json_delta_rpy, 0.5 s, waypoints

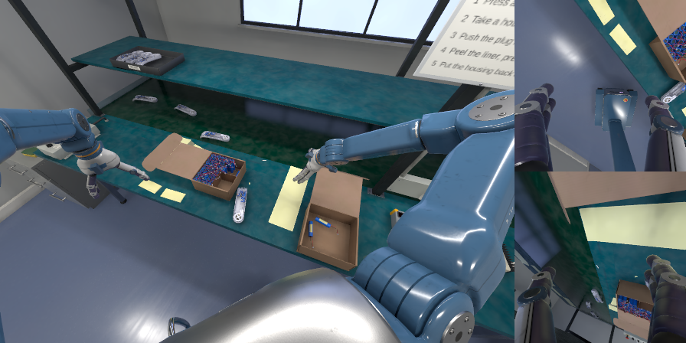R 554 -444 936, 53 -4 -85, -56 73 -39, 126, tips 0 -75 146, 12 74 147, -12 74 147. L 659 226 1041, 0 0 -100, 0 -100 0, 126, tips 0 75 145, 12 -74 147, -12 -74 147. Camera 151 -32 1551, 57 -27 -77, -41 -91 1

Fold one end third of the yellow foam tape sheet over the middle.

{"right": {"position": {"x": 23.5, "y": 75.5, "z": -28.6}, "rotation": {"roll": -7.7, "pitch": 8.1, "yaw": 52.8}}, "left": {"position": {"x": 0.0, "y": -0.1, "z": 0.2}}}
